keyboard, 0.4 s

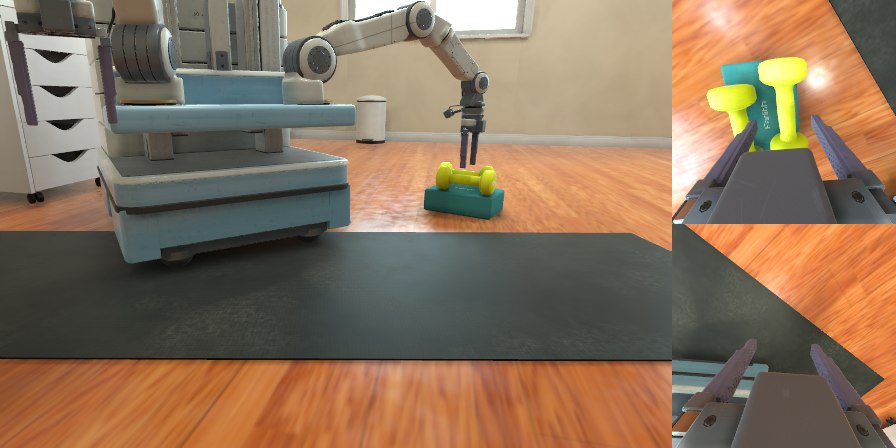R -349 23 585, 0 100 0, -86 0 -52, 80. L 426 200 1378, 0 100 0, -59 0 -81, 80. Camera 372, 0 28 96, 100 0 0

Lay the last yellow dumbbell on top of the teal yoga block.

L> r50 w1
